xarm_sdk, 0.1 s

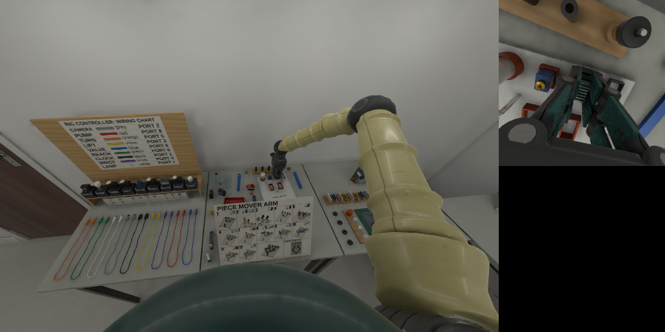R 849 -254 35, 0 0 -100, 9 -100 0, 13. Base. Head -5 45. Camera 130 -8 856, 70 -6 -71, -9 -100 0
arm.set_servo_cartesian([849.3, -253.8, 34.7, 179.7, 0.0, 5.2])
arm.set_gripper_position(100)
base.move(0.0, 0.0, 0.0)
head.move(-5.1, 45.0)

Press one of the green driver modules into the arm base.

arm.set_servo_cartesian([847.6, -253.9, 30.3, 179.7, 0.0, 5.6])
arm.set_gripper_position(215)
